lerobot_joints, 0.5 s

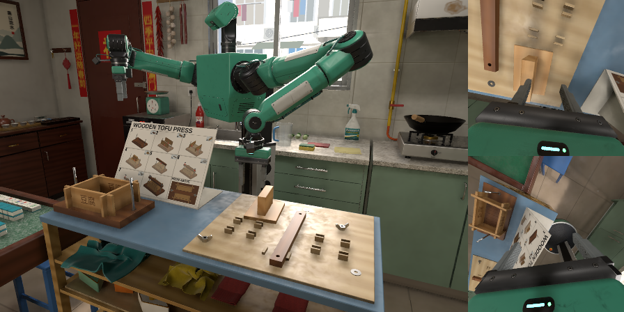R joints 104 27 -88 102 -76 95 -84, 536 -59 371, 0 -1 -100, -34 -94 1, 110. L joints 45 110 -82 134 -105 56 68, 261 500 115, 0 0 -100, 62 -79 0, 61. Torso joints 751. Base. Camera 825 1280 476, -51 -82 -27, -85 53 0
{"right_j1.pos": 104.4, "right_j2.pos": 26.7, "right_j3.pos": -88.4, "right_j4.pos": 101.9, "right_j5.pos": -76.0, "right_j6.pos": 95.4, "right_j7.pos": -83.8, "right_grip.pos": 100, "left_j1.pos": 45.2, "left_j2.pos": 110.4, "left_j3.pos": -81.6, "left_j4.pos": 134.5, "left_j5.pos": -104.7, "left_j6.pos": 55.6, "left_j7.pos": 67.9, "left_grip.pos": 55, "t1.pos": 750.9, "forward.pos": 0.0, "left.pos": 0.0, "turn_left.pos": 0.0}

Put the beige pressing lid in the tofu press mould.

{"right_j1.pos": 104.4, "right_j2.pos": 26.7, "right_j3.pos": -88.4, "right_j4.pos": 101.8, "right_j5.pos": -76.0, "right_j6.pos": 95.4, "right_j7.pos": -83.9, "right_grip.pos": 100, "left_j1.pos": 43.3, "left_j2.pos": 116.0, "left_j3.pos": -86.0, "left_j4.pos": 134.6, "left_j5.pos": -105.6, "left_j6.pos": 49.4, "left_j7.pos": 63.5, "left_grip.pos": 60, "t1.pos": 750.9, "forward.pos": 0.0, "left.pos": 0.0, "turn_left.pos": 0.0}
